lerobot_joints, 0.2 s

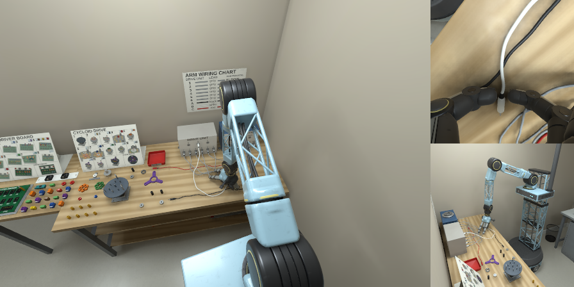R joints 8 64 -4 113 -34 -6 -10, 619 -109 6, 13 -2 -99, 81 57 10, 16, tips 0 -20 157, 30 125 157, 0 19 160, -30 125 157. Torso joints 722. Base. Camera 17 178 1075, 67 -22 -71, -31 -95 0
{"j1.pos": 8.1, "j2.pos": 64.4, "j3.pos": -3.5, "j4.pos": 113.0, "j5.pos": -34.3, "j6.pos": -6.0, "j7.pos": -10.0, "grip.pos": 10, "thumb_x.pos": 0.0, "thumb_y.pos": -20.4, "thumb_z.pos": 157.3, "index_x.pos": 30.3, "index_y.pos": 124.8, "index_z.pos": 156.8, "middle_x.pos": 0.0, "middle_y.pos": 18.6, "middle_z.pos": 159.7, "ring_x.pos": -30.3, "ring_y.pos": 124.5, "ring_z.pos": 156.8, "t1.pos": 722.1, "forward.pos": 0.0, "left.pos": 0.0, "turn_left.pos": 0.0}

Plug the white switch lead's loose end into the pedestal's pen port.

{"j1.pos": 8.0, "j2.pos": 64.5, "j3.pos": -3.6, "j4.pos": 113.0, "j5.pos": -34.2, "j6.pos": -6.3, "j7.pos": -10.0, "grip.pos": 10, "thumb_x.pos": 0.0, "thumb_y.pos": -19.4, "thumb_z.pos": 158.3, "index_x.pos": 30.3, "index_y.pos": 124.7, "index_z.pos": 156.9, "middle_x.pos": 0.0, "middle_y.pos": 17.6, "middle_z.pos": 160.7, "ring_x.pos": -30.3, "ring_y.pos": 124.9, "ring_z.pos": 156.4, "t1.pos": 722.0, "forward.pos": 0.1, "left.pos": 0.0, "turn_left.pos": 0.0}
